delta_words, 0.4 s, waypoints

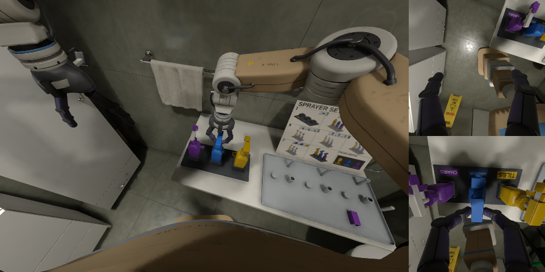R 63 476 340, 0 100 1, 97 0 -25, 17, tips 0 -16 145, 0 17 146. L -267 258 242, 0 100 0, 100 0 3, 126, tips 0 75 146, 0 -74 147. Base. Camera 684, 0 79 61, 100 0 0

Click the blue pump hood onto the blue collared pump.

R right 1 up 2 tipaway 0 close 14t500514494i500478490 L left 1 tipaway 0 B500500500
